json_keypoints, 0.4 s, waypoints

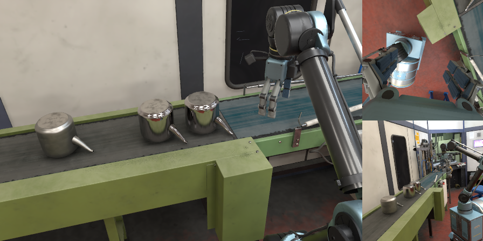R 408 -177 320, 1 -1 -100, 0 -100 1, 115. Camera 170 673 843, 47 -69 -55, -85 -53 -6
{"arm": {"points": [407.0, -176.3, 440.1, 408.2, -109.8, 319.5, 408.1, -244.8, 320.7]}}

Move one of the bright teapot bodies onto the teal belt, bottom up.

{"arm": {"points": [465.6, -236.1, 396.3, 475.6, -182.9, 276.3, 475.4, -290.7, 277.0]}}
